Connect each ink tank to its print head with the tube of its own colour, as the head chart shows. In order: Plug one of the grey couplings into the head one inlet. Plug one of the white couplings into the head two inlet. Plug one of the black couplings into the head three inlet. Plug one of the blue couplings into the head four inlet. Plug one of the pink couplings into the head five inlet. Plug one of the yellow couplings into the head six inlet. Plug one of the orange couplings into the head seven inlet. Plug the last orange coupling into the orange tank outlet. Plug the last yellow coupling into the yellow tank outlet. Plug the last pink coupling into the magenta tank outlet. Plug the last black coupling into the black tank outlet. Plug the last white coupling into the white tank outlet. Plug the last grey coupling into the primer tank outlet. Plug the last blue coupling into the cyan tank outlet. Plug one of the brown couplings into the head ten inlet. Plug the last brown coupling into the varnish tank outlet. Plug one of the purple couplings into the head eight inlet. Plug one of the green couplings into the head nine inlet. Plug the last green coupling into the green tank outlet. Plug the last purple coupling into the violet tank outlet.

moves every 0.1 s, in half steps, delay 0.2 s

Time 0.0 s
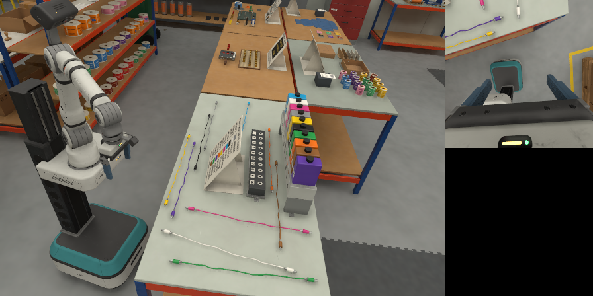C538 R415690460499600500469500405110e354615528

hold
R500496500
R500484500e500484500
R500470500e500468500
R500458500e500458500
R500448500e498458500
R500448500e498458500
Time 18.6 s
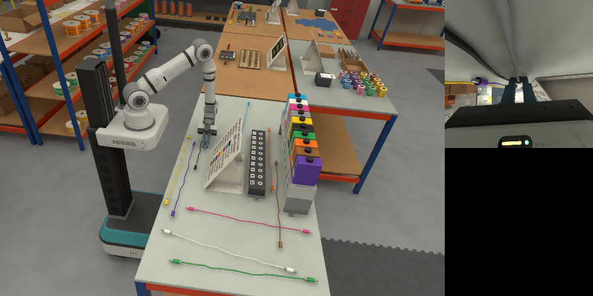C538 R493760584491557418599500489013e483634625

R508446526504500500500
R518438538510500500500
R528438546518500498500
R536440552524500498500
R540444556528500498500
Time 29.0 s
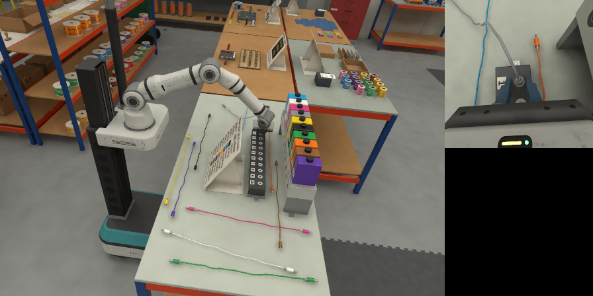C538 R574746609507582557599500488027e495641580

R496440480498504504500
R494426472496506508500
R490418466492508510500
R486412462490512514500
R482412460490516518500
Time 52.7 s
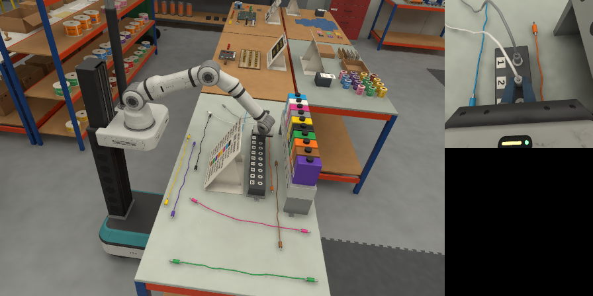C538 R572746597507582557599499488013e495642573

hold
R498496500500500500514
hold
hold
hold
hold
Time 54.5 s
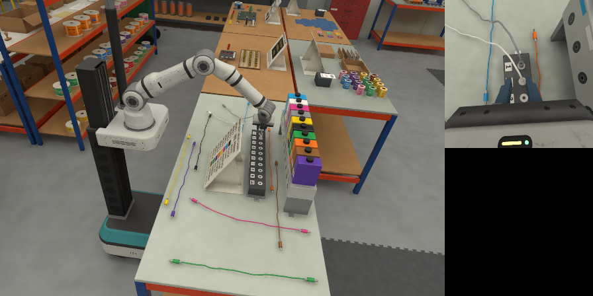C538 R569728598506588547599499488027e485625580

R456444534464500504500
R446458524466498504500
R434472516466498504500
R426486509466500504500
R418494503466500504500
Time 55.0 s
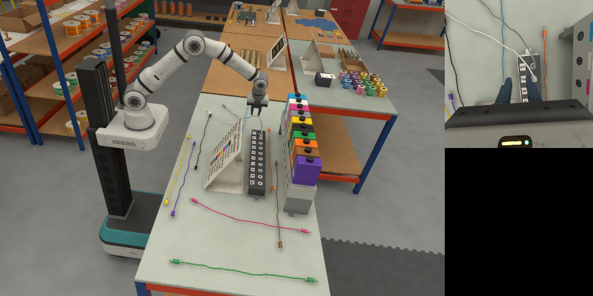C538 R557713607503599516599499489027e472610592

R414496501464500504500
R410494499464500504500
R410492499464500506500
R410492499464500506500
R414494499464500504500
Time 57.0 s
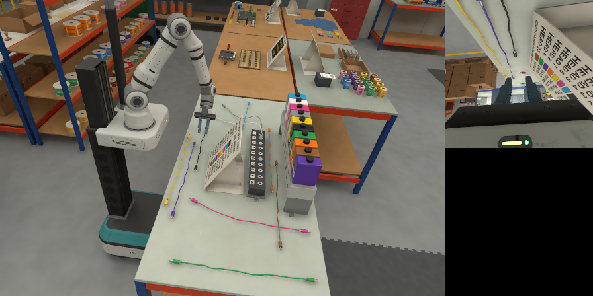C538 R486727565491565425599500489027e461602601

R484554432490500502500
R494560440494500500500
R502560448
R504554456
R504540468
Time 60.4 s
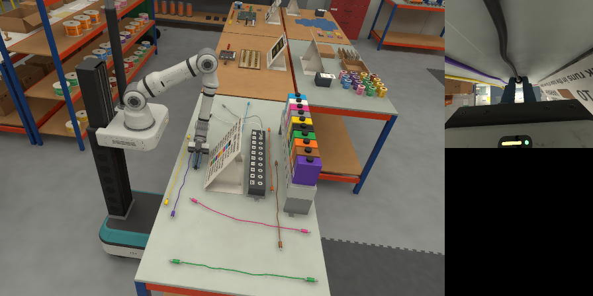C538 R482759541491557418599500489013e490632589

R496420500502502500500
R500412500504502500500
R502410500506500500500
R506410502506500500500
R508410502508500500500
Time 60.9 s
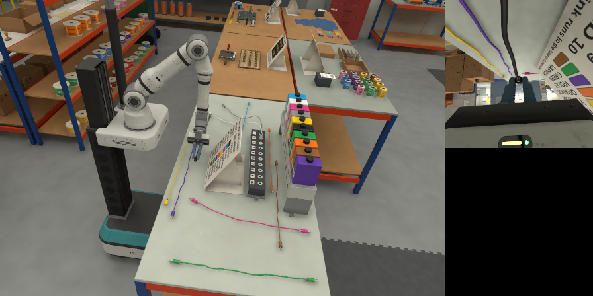C538 R482740541491559420599500489013e473610587

R508412502508500498500
R508416506510500498500
R512420512510500500500
R518430526512498500500
R524442540514496500500
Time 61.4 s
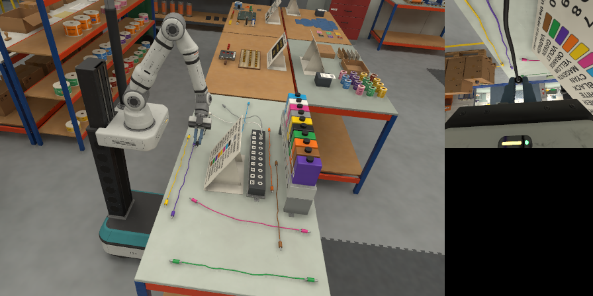C538 R484716542492566425599500489013e446592586

R534456556518496500500
R540468570520494500500
R545474580520492500500
R545474584522492500500
R545474584522494500500
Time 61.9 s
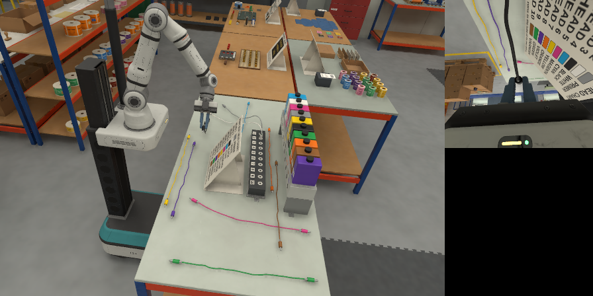C538 R493703556495576436600501494013e434588589

R545474580522494500500
R545474580522492500500
R543474580522492500500
R543476578522494498500
R547480576522494500500
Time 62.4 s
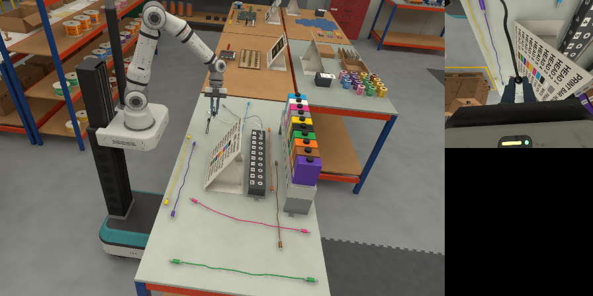C538 R505696578500588452600501501013e433588592

R554490566524494500500
R564500554528496500500
R574512539530498502500
R582520529532500502500
R588526527534500502500
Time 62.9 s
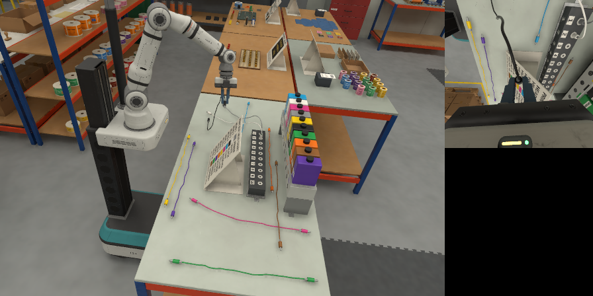C538 R520693596502596473600500506013e442591594

R590526527536500502500
R590526525536500502500
R588528521536500500500
R582530515534502500500
R574532507532504500500
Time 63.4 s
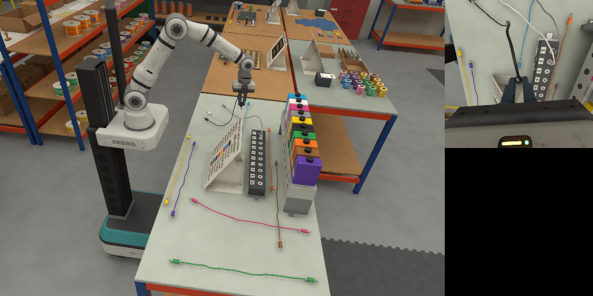C538 R544699603500600505600500506013e462602591

R564540494530506500500
R552548478530508500500
R540558462528510500500
R534562452526512500500
R530564448524512500500
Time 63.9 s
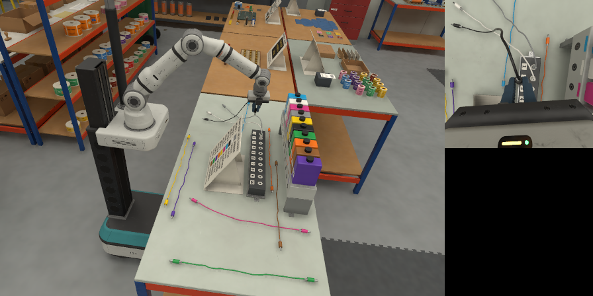C538 R561710602501594533600499502013e478616583

R528564448522512500500
R526568452522512498500
R522570460520510498500
R516566472512508500500
R510558484506504500500
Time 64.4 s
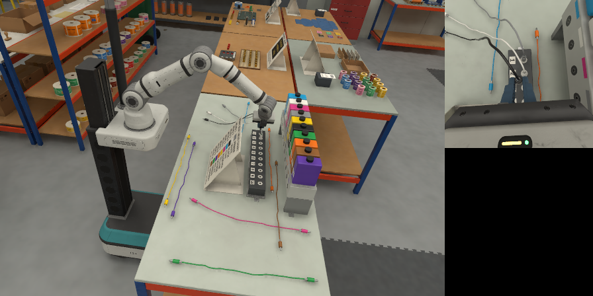C538 R569728589506585552600499491013e488631570

R502542494
R500526500
R498512500
hold
hold
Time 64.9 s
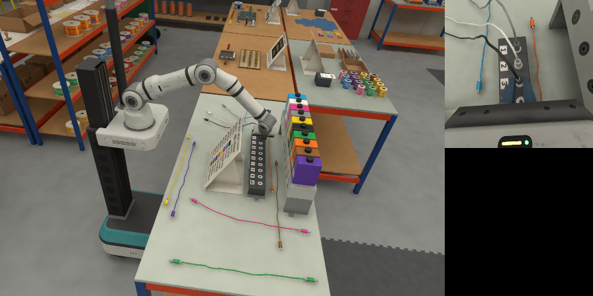C538 R571740586507583556599499488013e492638568

R500498500
hold
hold
R500500500502500500500
R500502500
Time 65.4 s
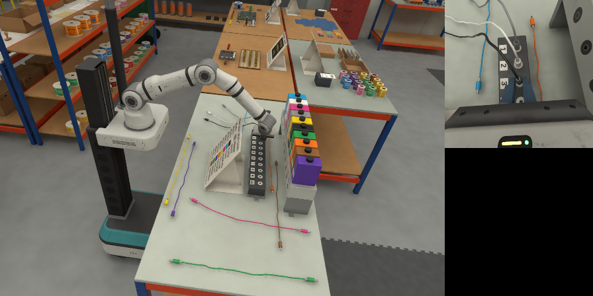C538 R571740586507583556599499488013e492638568

R502504500
R502506500
R500506500
R500506500
R500506500
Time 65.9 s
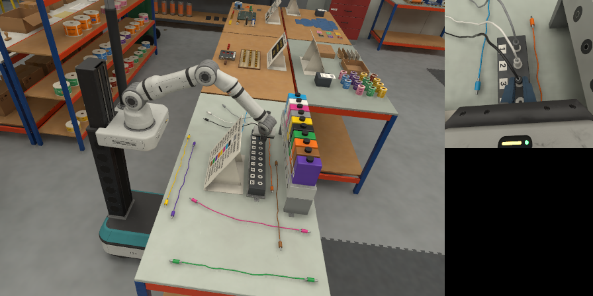C538 R571741586507582557599499488013e493639568

hold
R498504500
R498506500
R500506502
R500506502
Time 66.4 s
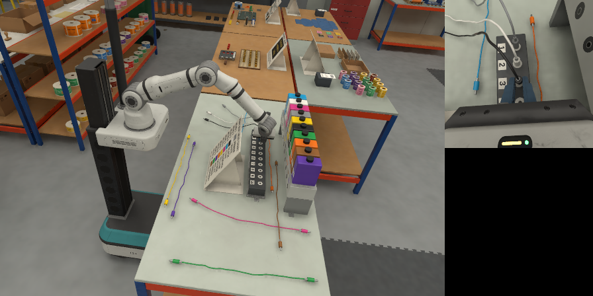C538 R571742586507582557599499488013e493640567

R502506502
R502506500
R502506500
R502508500
R502510500
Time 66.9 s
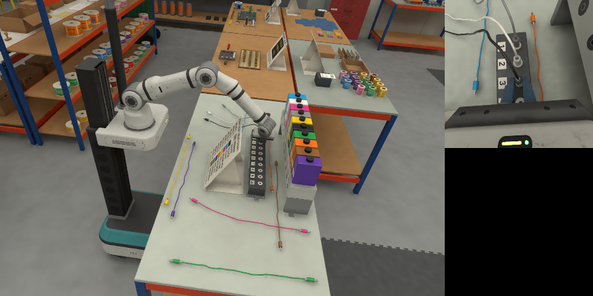C538 R571744586507582557599500488013e493641567

R502508500
R502510500
R502512500
R502512502
R502514502
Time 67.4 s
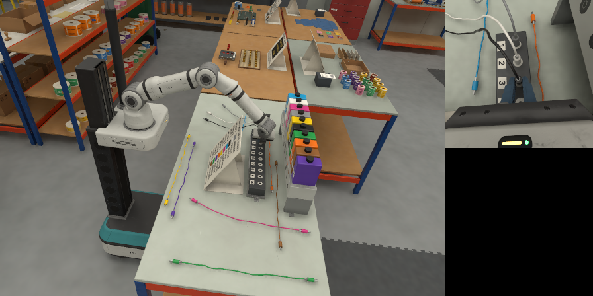C538 R571745586507582557599500489013e494642567

R502516502
hold
hold
hold
R502506502
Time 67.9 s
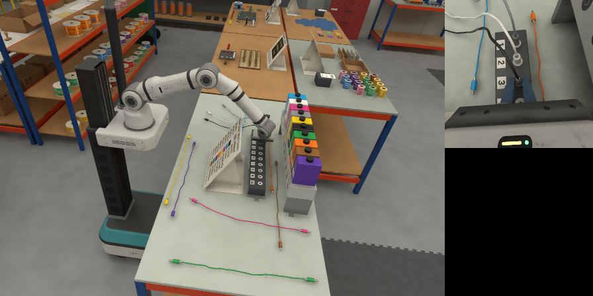C538 R571746586507582557599500488013e494642567

R502504502
R502500502
R502498502
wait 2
R502498500500500498514
hold
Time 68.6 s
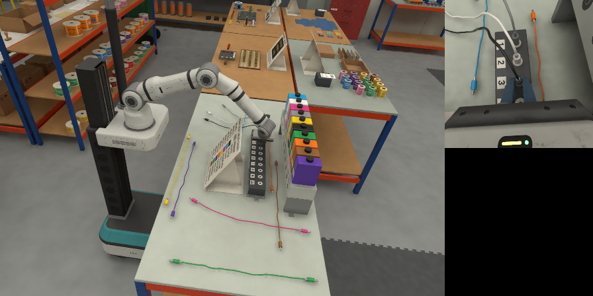C538 R571746586507582556599500488013e494642567

hold
hold
hold
hold
R500490498
R498478496
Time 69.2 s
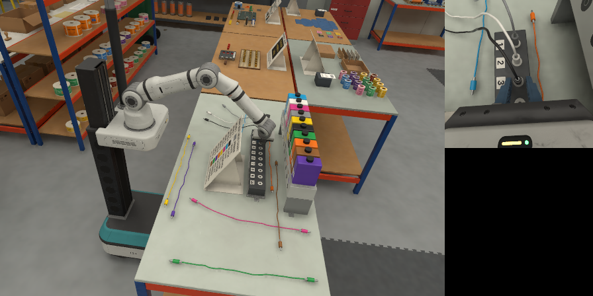C538 R571746586507582556599499488027e494642567

R498460492498502502500
R496446492494502502500
R492442496488500502500
R490444502480500502500
R488450508474500504500
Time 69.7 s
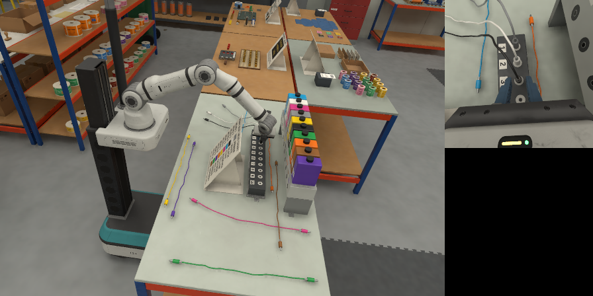C538 R571736584507584554599500488027e490634569

R484456514470500504500
R484458516466502504500
R482458514466502504500
R482460514466500506500
R482462514466500506500
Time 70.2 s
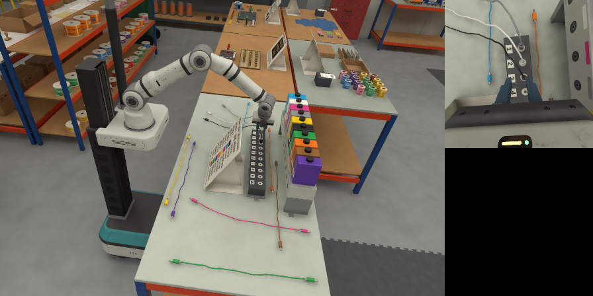C538 R567724587504595530599500487027e483621579

R480470512466502506500
R474478510466502506500
R472490506466502504500
R470498504466502504500
R468504502466500506500
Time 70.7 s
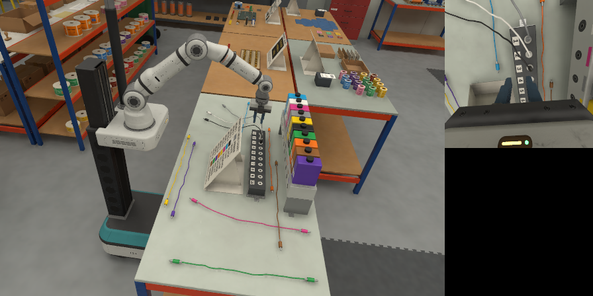C538 R561716590499600499599501485027e478616589

R468506500466500506500
R468506500466502504500
R466504500466502504500
R466504500466502506500
R466504500466502506500
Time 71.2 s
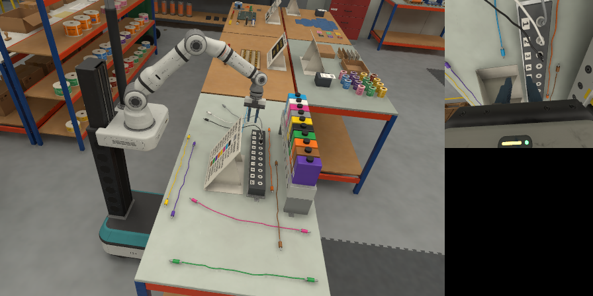C538 R553717591494594468599501483027e476615598

R468504502466502506500
R468506502466500506500
R470518500468500504500
R476532498470502504500
R480552496470502504500
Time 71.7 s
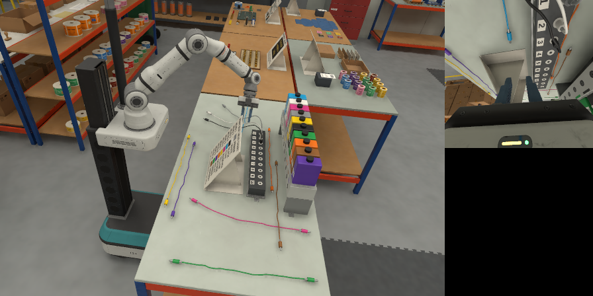C538 R544719591489579440598501482027e478618607

R484568496470502504500
R488578498474500504500
R490582498480500504500
R492578498488500502500
R496566500494500500500
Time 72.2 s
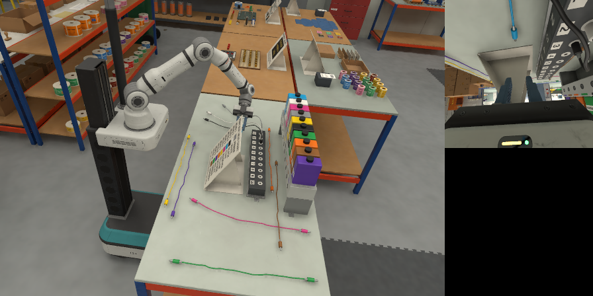C538 R539735590485561422598500481027e487635615

R500546500496500500500
R500530500
R500514500
hold
hold
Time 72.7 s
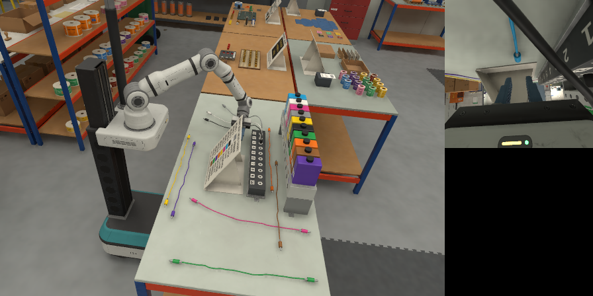C538 R539749590484556419598500481027e491645617

hold
R500504500
R500508500
R500518498502500500500
R500524498502502500500
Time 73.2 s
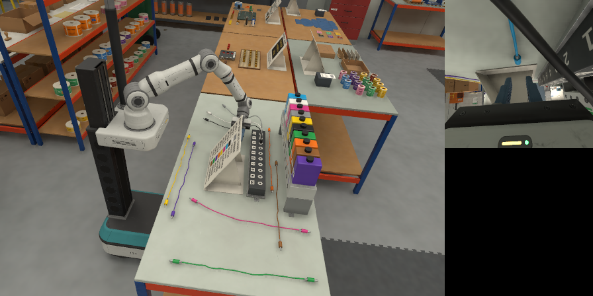C538 R539750590484556419598500481027e492645617

R500528498
R502528498
R500528498
R500526498
R500520500
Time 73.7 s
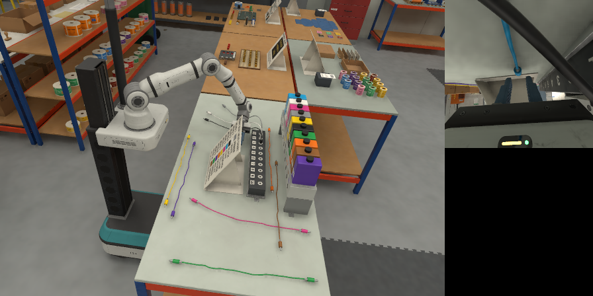C538 R539757589483557420598500480027e494651617

R500514500
hold
hold
R498500500502500500473
hold
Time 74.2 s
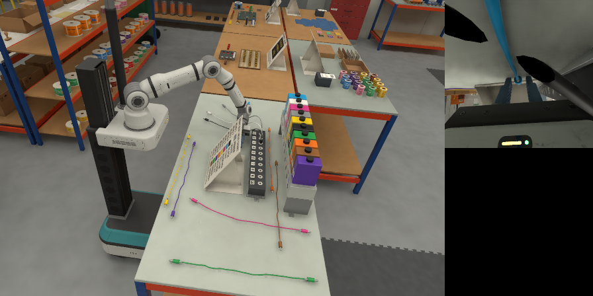C538 R539760589483557420598500480027e495653618

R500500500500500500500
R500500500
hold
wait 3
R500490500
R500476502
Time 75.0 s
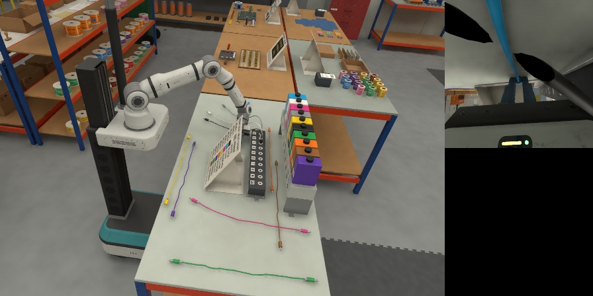C538 R539760589484557420598500480013e495653618

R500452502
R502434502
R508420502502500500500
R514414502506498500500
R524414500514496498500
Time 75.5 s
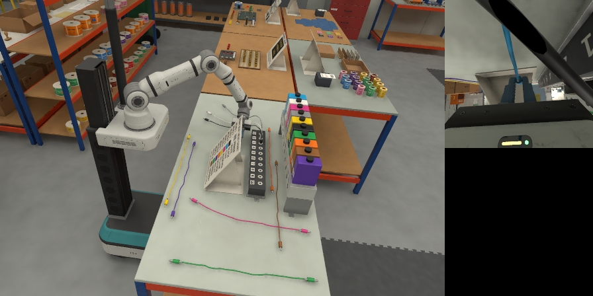C538 R540747590484558420598500480014e491643616

R534418498522496496500
R542422496528494496500
R546426496532492496500
R546434494534494494500
R542448492534494496500
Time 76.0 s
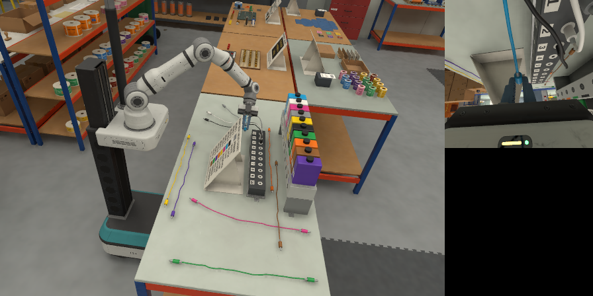C538 R548727590489572432599500485013e485629610

R538466488534496496500
R534480486534498496500
R530490484536500496500
R530494482536500496500
R528494482536500496500
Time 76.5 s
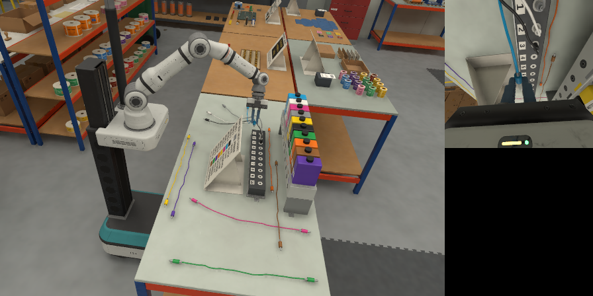C538 R559717586495592461599500488013e481619597

R526494484536500496500
R526494484536500496500
R526496484536500496500
R522504484536500496500
R516512486536500496500
